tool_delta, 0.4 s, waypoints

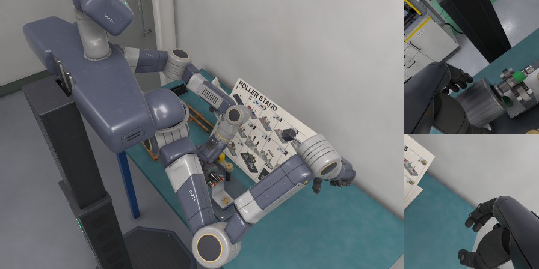R 320 762 565, 0 100 0, 80 0 61, 37, tips 15 21 124, 24 73 125, 6 73 125, -10 40 66, -22 39 60. L 9 1003 829, -3 100 3, 83 1 56, 81, tips 15 0 124, 21 -97 127, 3 -94 126, -13 -94 121, -27 -92 108. Base. Camera 1130, 0 71 70, 100 0 0

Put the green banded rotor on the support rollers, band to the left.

R501500500500500500501t500500500i500500500m501499500r500500500l501500499 L508491440500500500499t500501500i500504499m500500500r500500500l499496499 B499500500
